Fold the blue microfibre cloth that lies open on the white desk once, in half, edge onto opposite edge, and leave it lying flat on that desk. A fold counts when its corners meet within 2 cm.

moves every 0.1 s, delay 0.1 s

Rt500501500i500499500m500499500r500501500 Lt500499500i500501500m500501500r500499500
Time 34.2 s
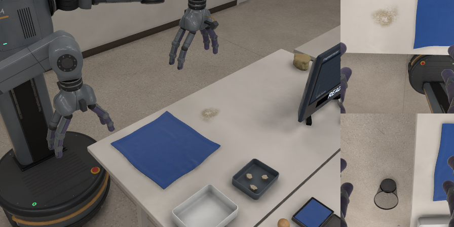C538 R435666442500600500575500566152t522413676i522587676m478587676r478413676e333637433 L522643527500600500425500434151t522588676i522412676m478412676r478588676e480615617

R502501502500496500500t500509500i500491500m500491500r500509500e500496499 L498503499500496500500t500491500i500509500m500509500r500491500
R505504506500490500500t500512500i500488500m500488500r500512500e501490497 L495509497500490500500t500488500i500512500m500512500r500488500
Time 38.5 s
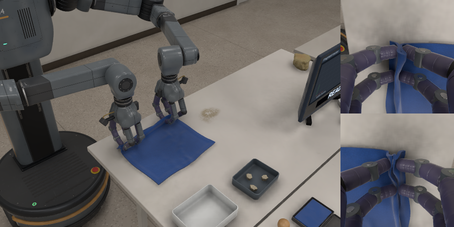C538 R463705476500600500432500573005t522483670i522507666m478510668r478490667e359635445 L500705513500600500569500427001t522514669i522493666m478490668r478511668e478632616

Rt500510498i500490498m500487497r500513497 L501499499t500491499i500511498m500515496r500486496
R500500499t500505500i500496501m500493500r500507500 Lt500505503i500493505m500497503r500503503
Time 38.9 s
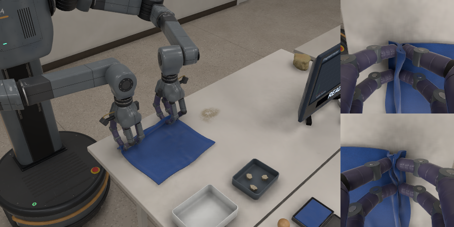C538 R463704476500600500432500573006t522484672i522508670m478511671r478490670e359635445 L500704512500600500569500427004t522514672i522492670m478489671r478511671e478631616

Rt500509497i500491497m500489496r500511496 Lt500500501i500501501m500501501r500500501
R501501499t500509497i500490497r500511496 L501503499t500489496i500517494m500516494r500484494
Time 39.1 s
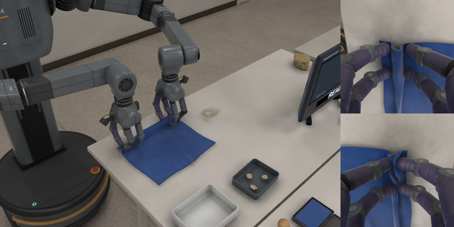C538 R463704476500600500432500573006t522485673i522510672m478511672r478490672e359635445 L500704512501600500569499427025t522523676i522479676m478478676r478522676e478631615

R501501499t500517493i500478490m500477489r500522490 Lt500479491i500531486m500531486r500470486
R501501499t500518492i500477488m500475487r500524488 Lt500474487i500537479m500536480r500463480
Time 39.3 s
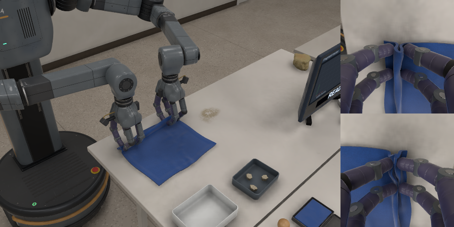C538 R463704476500600500432500573005t522485673i522509672m478511672r478491672e359635445 L501704512500600500569500427005t522515674i522490672m478489673r478512673e478632615

R501501499t500526487i500468481m500466480r500533481 L500500499t500474486i500535478m500536478r500463478
R501502499t500527485i500465478m500463477r500535478 L501500499i500535477m500537477
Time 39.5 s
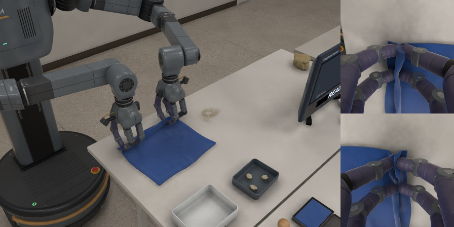C538 R463704476500600500432500573003t522486673i522508672m478511672r478491672e359635446 L501704512500600500569500427001t522513673i522493672m478490672r478511672e478632615

R501502498t500527485m500463477r500536478 L501501499t500474486i500536477r500463477
Rt500527485i500464478m500463477r500536477 L501501499
